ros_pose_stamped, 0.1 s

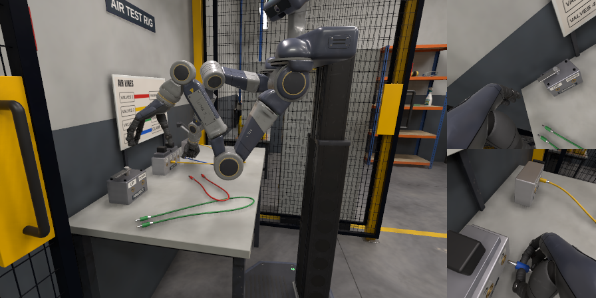R 545 -296 35, 46 17 -87, -11 -96 -24, 0, tips 18 36 105, 19 57 108, 7 45 63, -10 43 56, -22 42 51. L 498 237 262, 0 0 -100, -100 0 0, 96, tips 15 12 123, 21 -106 124, 4 -106 125, -13 -107 122, -28 -104 102. Base. Camera 210 941 430, 9 -96 -26, -100 -9 0
right_pose: {position: {x: 0.5446, y: -0.2964, z: 0.0352}, orientation: {x: -0.964, y: 0.081, z: -0.230, w: 0.107}}
right_gripper: {position: 0.0000}
right_thumb: {thumb_x: 0.0179, thumb_y: 0.0363, thumb_z: 0.1048}
right_index: {index_x: 0.0188, index_y: 0.0567, index_z: 0.1076}
right_middle: {middle_x: 0.0065, middle_y: 0.0446, middle_z: 0.0630}
right_ring: {ring_x: -0.0100, ring_y: 0.0432, ring_z: 0.0557}
right_little: {little_x: -0.0219, little_y: 0.0420, little_z: 0.0506}
left_pose: {position: {x: 0.4982, y: 0.2371, z: 0.2623}, orientation: {x: 0.707, y: -0.707, z: 0.000, w: 0.001}}
left_gripper: {position: 0.0960}
left_thumb: {thumb_x: 0.0150, thumb_y: 0.0120, thumb_z: 0.1231}
left_index: {index_x: 0.0211, index_y: -0.1057, index_z: 0.1242}
left_middle: {middle_x: 0.0040, middle_y: -0.1062, middle_z: 0.1253}
left_ring: {ring_x: -0.0126, ring_y: -0.1069, ring_z: 0.1215}
left_little: {little_x: -0.0282, little_y: -0.1044, little_z: 0.1022}
base: {forward: 0.0000, left: 0.0000, turn_left: 0.000}

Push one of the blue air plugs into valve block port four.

right_pose: {position: {x: 0.5472, y: -0.2972, z: 0.0336}, orientation: {x: -0.964, y: 0.081, z: -0.230, w: 0.107}}
right_thumb: {thumb_x: 0.0212, thumb_y: 0.0565, thumb_z: 0.0926}
right_index: {index_x: 0.0235, index_y: 0.0349, index_z: 0.0907}
right_middle: {middle_x: 0.0065, middle_y: 0.0447, middle_z: 0.0630}
right_ring: {ring_x: -0.0101, ring_y: 0.0434, ring_z: 0.0556}
right_little: {little_x: -0.0216, little_y: 0.0421, little_z: 0.0505}
left_pose: {position: {x: 0.4983, y: 0.2370, z: 0.2623}, orientation: {x: 0.707, y: -0.707, z: 0.000, w: 0.000}}
base: {forward: -0.0001, left: 0.0000, turn_left: 0.000}
